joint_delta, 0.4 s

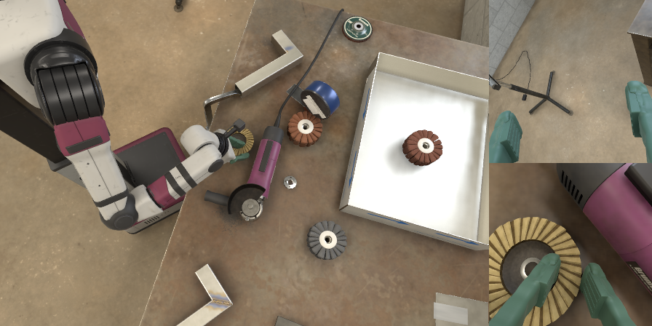R joints -17 32 114 -159 62 18, 355 -308 26, 55 -8 -83, -14 -99 0, 22. L joints 49 126 141 -77 81 48, 303 299 481, 71 27 -66, 3 -94 -34, 100. Torso joints 864. Camera 181 -614 1000, 16 26 -95, 88 -48 2

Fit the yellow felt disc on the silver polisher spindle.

R503516523507521517478 L500501500500499500500
